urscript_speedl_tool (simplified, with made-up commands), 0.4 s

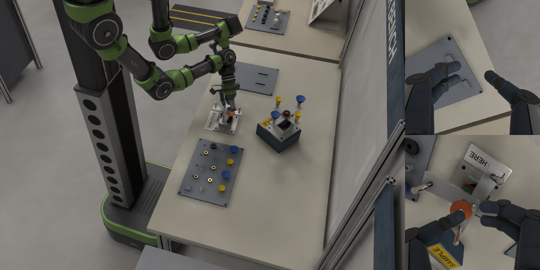R 122 1259 1231, 0 100 0, -32 0 95, 20, tips 0 -19 129, 12 18 130, -12 18 131. L 99 1254 1575, 0 100 0, -66 0 75, 36, tips 0 27 145, 12 -26 147, -12 -26 146. Base. Camera 1374, 1 76 65, 100 -1 0

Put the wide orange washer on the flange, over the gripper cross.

right: speedl(in_tool([0.001, 0.002, -0.054, 0.00, 0.00, 0.00]), a=5)
right: rq_move(216)
right: set_thumb([0.000, 0.000, 0.000])
right: set_index([0.000, 0.000, 0.000])
right: set_middle([0.000, 0.000, 0.000])
left: speedl(in_tool([0.000, 0.000, 0.000, 0.00, 0.00, 0.00]), a=5)
left: rq_move(183)
left: set_thumb([0.000, 0.000, 0.000])
left: set_index([0.000, 0.000, 0.000])
left: set_middle([0.000, 0.000, 0.000])
set_base([0.000, 0.000, 0.000])
